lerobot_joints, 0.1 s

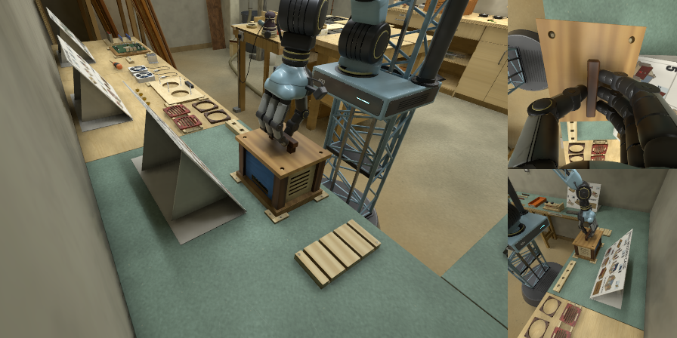R joints -12 17 13 124 -9 37 29, 551 202 192, 7 0 -100, 100 5 7, 12, tips 0 -19 176, 30 17 178, 0 16 178, -30 17 178. Torso joints 545. Base. Camera 949 692 554, -42 -67 -62, -85 52 2
{"j1.pos": -11.9, "j2.pos": 16.6, "j3.pos": 12.9, "j4.pos": 123.6, "j5.pos": -9.0, "j6.pos": 36.7, "j7.pos": 28.6, "grip.pos": 8, "thumb_x.pos": 0.0, "thumb_y.pos": -19.0, "thumb_z.pos": 175.5, "index_x.pos": 30.3, "index_y.pos": 16.7, "index_z.pos": 177.7, "middle_x.pos": 0.0, "middle_y.pos": 16.5, "middle_z.pos": 178.1, "ring_x.pos": -30.3, "ring_y.pos": 16.6, "ring_z.pos": 177.5, "t1.pos": 545.1, "forward.pos": 0.0, "left.pos": 0.0, "turn_left.pos": 0.0}

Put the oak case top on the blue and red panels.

{"j1.pos": -11.9, "j2.pos": 16.9, "j3.pos": 12.8, "j4.pos": 123.7, "j5.pos": -9.2, "j6.pos": 36.2, "j7.pos": 28.6, "grip.pos": 0, "thumb_x.pos": 0.0, "thumb_y.pos": 0.7, "thumb_z.pos": 166.4, "index_x.pos": 30.3, "index_y.pos": 6.7, "index_z.pos": 173.6, "middle_x.pos": 0.0, "middle_y.pos": 4.6, "middle_z.pos": 173.4, "ring_x.pos": -30.3, "ring_y.pos": 6.8, "ring_z.pos": 173.6, "t1.pos": 545.2, "forward.pos": 0.1, "left.pos": 0.0, "turn_left.pos": 0.0}
